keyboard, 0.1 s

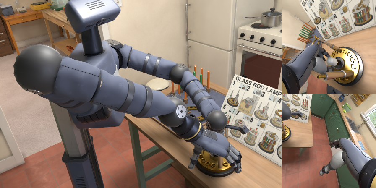R 142 552 541, 0 100 0, 100 0 -3, 96, tips 15 -12 123, 21 106 124, 4 106 125, -13 107 122, -28 104 102. L 245 780 889, -13 99 5, -38 0 -92, 19, tips 15 -23 125, 15 -70 126, 6 -44 74, -10 -40 66, -21 -39 60. Base. Camera 892, -5 49 87, 99 11 0

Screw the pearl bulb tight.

L> x7
